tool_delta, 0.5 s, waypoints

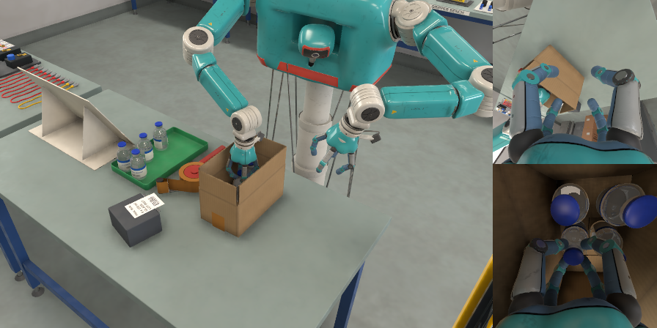R -4 865 1062, -6 100 5, 14 6 -99, 27, tips 0 -22 122, 21 0 123, 0 19 122, -19 0 124. L 223 689 908, -28 94 21, 77 35 -54, 66, tips 0 40 123, 39 0 123, 0 -39 123, -39 0 123. Base. Camera 969, 1 61 79, 100 -1 0

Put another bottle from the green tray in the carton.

R489499363500500500539t500483500i519500500m500521500r479500499 L500500500500500500501t500500500i501500500m500500500r500500500 B500500500
